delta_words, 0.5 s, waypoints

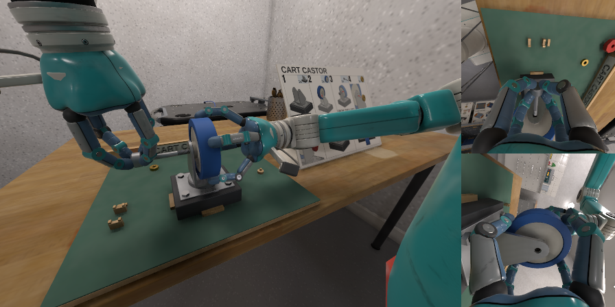R -38 104 239, -91 0 -41, -20 -87 44, 94, tips 0 -55 123, 53 0 123, 0 53 123, -54 0 123. L -138 99 197, 2 98 19, -95 -4 31, 14, tips 0 11 123, 12 0 123, 0 -16 123, -15 0 122. Base. Head -41 26. Camera 226, 0 43 90, 100 0 0

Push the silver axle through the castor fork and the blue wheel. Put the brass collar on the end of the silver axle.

R right 0 close 15t500512500i481497499m499482499r520497499 L right 3 away 2 tipaway 1 cw 2 tipright 3 close 14t501489494i487499494m504519489r515499492 B500500500
